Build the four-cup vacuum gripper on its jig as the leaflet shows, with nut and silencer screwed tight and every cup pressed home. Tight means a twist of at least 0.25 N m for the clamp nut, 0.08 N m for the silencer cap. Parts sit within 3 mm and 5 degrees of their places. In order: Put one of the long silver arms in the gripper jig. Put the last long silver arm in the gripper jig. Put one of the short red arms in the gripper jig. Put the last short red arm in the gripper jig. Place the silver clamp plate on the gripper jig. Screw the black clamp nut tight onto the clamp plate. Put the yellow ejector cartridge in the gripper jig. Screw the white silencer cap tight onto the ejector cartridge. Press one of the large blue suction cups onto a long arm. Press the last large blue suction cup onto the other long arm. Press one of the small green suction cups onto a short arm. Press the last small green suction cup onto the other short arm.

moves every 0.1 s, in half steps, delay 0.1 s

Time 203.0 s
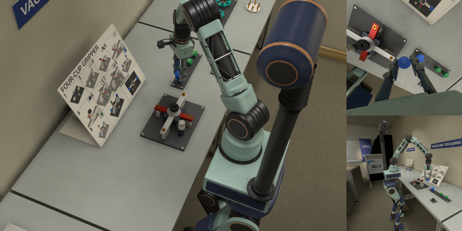C549 R516819577500600501456499590037e526692511

R477492393497496500500
R477490393499496498500
R476490395499494498500
R474492393
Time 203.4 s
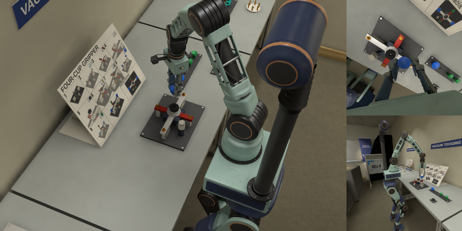C549 R510817551500600501453499588037e531684496

R474496393497496500500
R476502395498496501500
R478516403498496501500
R480530415497496500500
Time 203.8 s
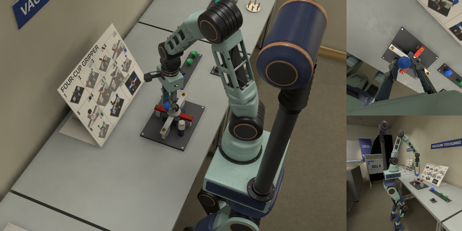C549 R505819528500600501450499587037e537680485

R487538445
R494538474
R501522492
R502506499
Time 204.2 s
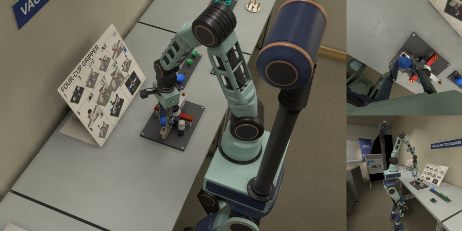C549 R503826523501600500449501586037e532682485

hold
hold
R493504498501500502500
R489510496
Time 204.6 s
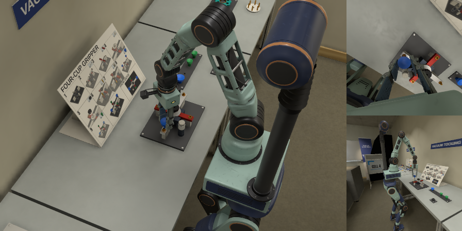C549 R503826523500600500450500586037e532682485

R492514497
R496514498
R500516500
R500518500
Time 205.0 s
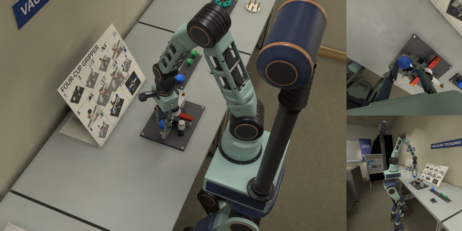C549 R502829522500600500450500586037e528684486

R500520500
R500518500
R500520500
hold
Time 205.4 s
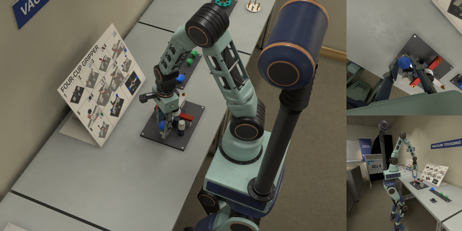C549 R502830522499600500450499586038e527684487

hold
R499514498
R499506498
R500500500
R500496500
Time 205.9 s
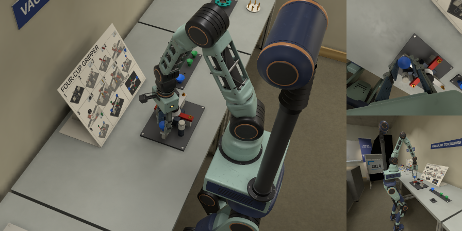C549 R502830522499600500450499586037e528684486

R498494501
hold
hold
R499494498500500500524
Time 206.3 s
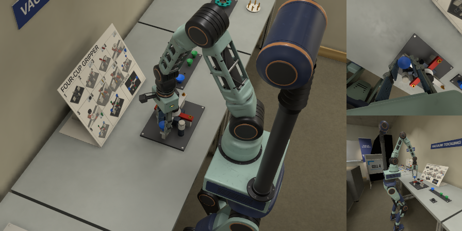C549 R502830522499600500450500586037e528684486

hold
R500496500
hold
hold
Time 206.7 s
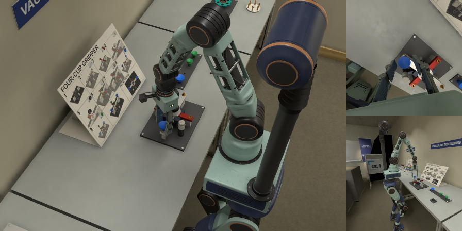C549 R502829522499600500450499586062e529684486

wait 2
R500500500
R500496500
R500482500
R500466503
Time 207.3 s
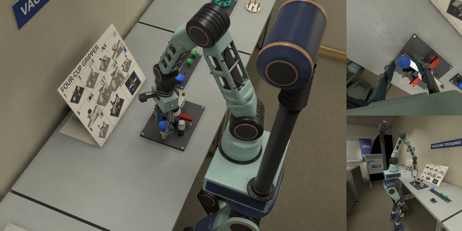C549 R502828522499600500450500586062e530683485

R503442516
R506428532500498500500
R512440561
R517464588499498498500
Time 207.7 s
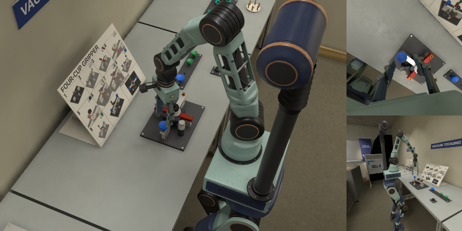C549 R503815527499600500449499586062e540679484

R519490602500496497500
R520510604
R520522604502496499500
R520526604
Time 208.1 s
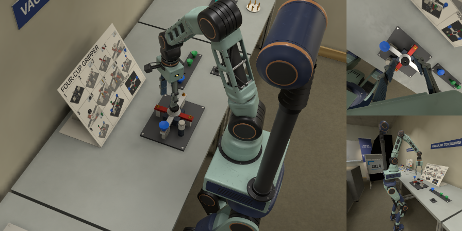C549 R507814549500600500447500585062e532684494

R522526602500498500500
R522526602501498502500
R520526601503496500500
R520526601
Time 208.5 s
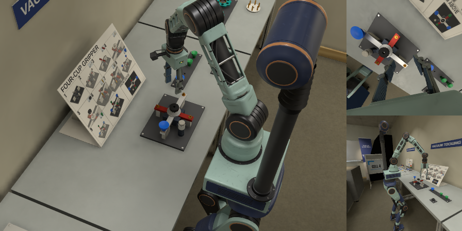C549 R512820571500600499445501584062e525693510

R519530602503496500500
R519534599
R517540591501498502500
R515544576
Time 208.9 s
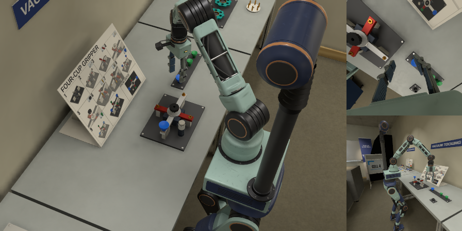C549 R517827593500600499443501582062e523705526

R510542552503498500500
R505536527
R501520510
hold
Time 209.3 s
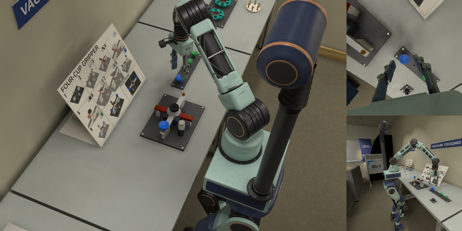C549 R519835603500600499442501581062e522712534

hold
hold
R502510499
R506522498
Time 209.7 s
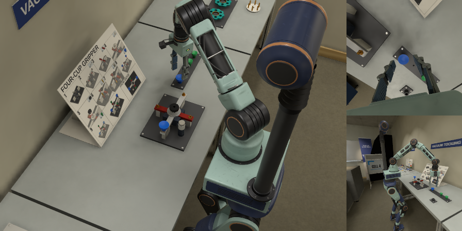C549 R519835603500600500442500581062e522712534

R506532498
R504534499
R502530499
R502524499
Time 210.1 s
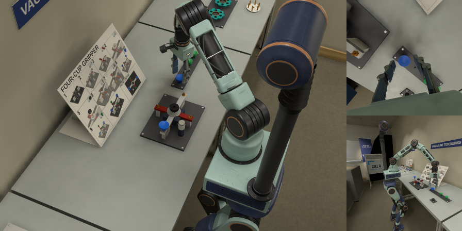C549 R520842603500600500442500582062e522715536

R500514500
hold
R500500500
hold
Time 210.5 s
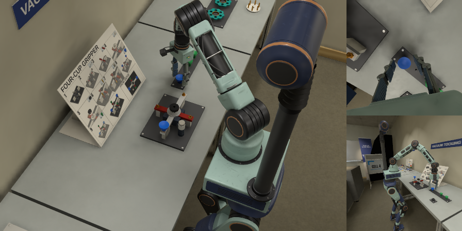C549 R520845603500600500442500582062e522716537

R500500500500500500460
R500500500500500500460
R500500500500500500460
R500500500500500500460
R500500500500500500460
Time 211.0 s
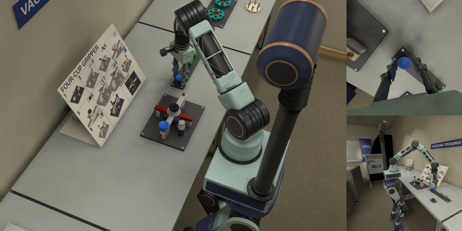C549 R520845603500600500442500581037e522716537

R500500500500500500490
R500500500500500500490
R500500500500500500490
R500500500500500500490
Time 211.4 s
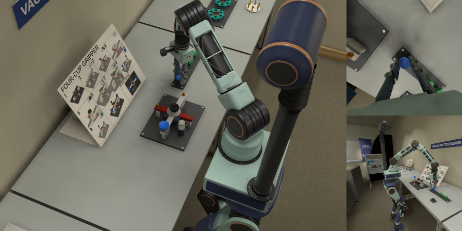C549 R520845603500600500442500582031e522716537

R500500500500500500490
R500498500500500500490
R500486500500500500490
R500470497500500500490
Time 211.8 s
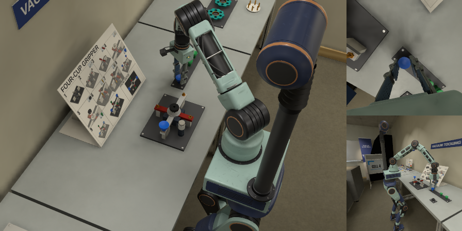C549 R520844603500600500442500582035e522716537

R501450486
R501436470500498500500
R501434449500496500500
R506442430499494498500
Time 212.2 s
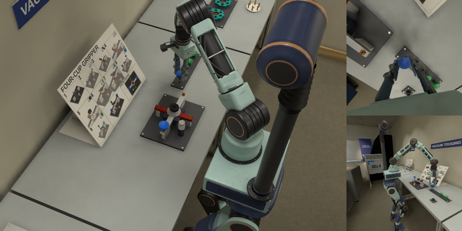C549 R520833598500600501441499581036e524705528

R505452417497494500500
R504460412497494500500
R505476417497494497500
R503492424499494498500
